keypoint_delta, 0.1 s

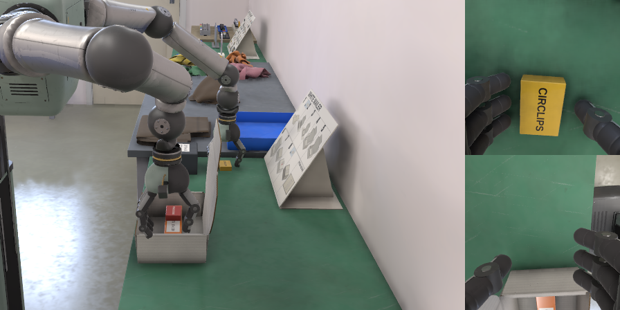R -116 590 1145, 1 100 0, -100 1 -8, 61, tips 0 -40 144, 23 38 146, 0 39 147, -23 38 146. L 5 740 1923, 0 100 0, 99 0 11, 62, tips 0 41 144, 23 -39 146, 0 -39 146, -23 -39 146. Base. Camera 758, 1 35 94, 100 -4 0

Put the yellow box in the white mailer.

R500500500505500500496500500t500499500i500500500m500500500r500501500 L500500500491500499509500501t500495500i500504500m500504500r500504500 B500500500
